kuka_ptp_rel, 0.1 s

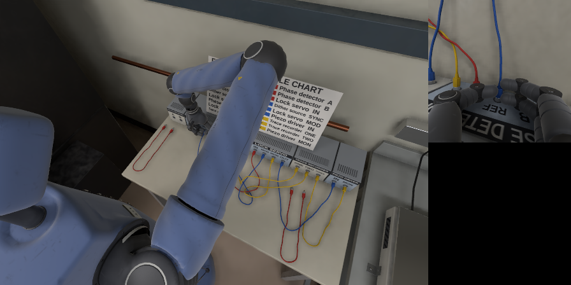R joints 107 3 -123 102 -68 10 91, 681 58 39, 3 -20 -98, -7 98 -21, 3, tips 0 -14 159, 15 10 160, -15 12 160. Torso joints 747. Base. Camera 135 -369 1001, 45 31 -84, 47 -88 -7

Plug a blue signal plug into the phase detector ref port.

PTP_REL {A1 0.10, A2 0.04, A3 0.11, A4 0.22, A5 -0.08, A6 0.00, A7 0.16}
GRIP(8.5)
SET_thumb({thumb_x 0.0, thumb_y -6.1, thumb_z 2.6})
SET_index({index_x 0.0, index_y 5.5, index_z 2.0})
SET_middle({middle_x 0.0, middle_y 6.0, middle_z 2.1})
SET_base({forward 0.3, left 0.1, turn_left 0.00})
